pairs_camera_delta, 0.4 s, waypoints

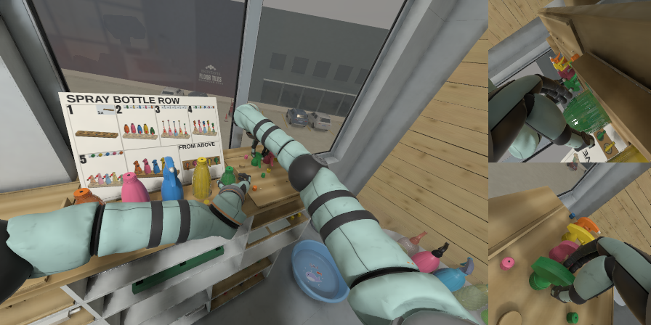R 64 -35 702, -15 83 54, 87 -15 46, 33, tips 13 17 104, 18 62 105, 4 62 105. L -44 57 527, -50 -29 82, -87 15 -47, 64, tips 13 -1 104, 18 -77 105, 3 -78 105. Base. Head -31 19. Camera 414, 15 -82 -55

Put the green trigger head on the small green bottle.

R: position x=-1 y=+7 z=+4 rotation rx=+0.0 ry=-0.1 rz=+0.1 grip=-13 thumb thumb_x=+0 thumb_y=+8 thumb_z=+0 index index_x=+0 index_y=-5 index_z=+0 middle middle_x=+0 middle_y=-8 middle_z=+0 | L: position x=-5 y=-3 z=+8 rotation rx=+0.0 ry=+0.1 rz=+0.0 grip=-16 thumb thumb_x=+0 thumb_y=-9 thumb_z=+0 index index_x=+0 index_y=+9 index_z=+0 middle middle_x=+0 middle_y=+8 middle_z=+0 | base forward=+0 left=+0 turn_left=+0.0
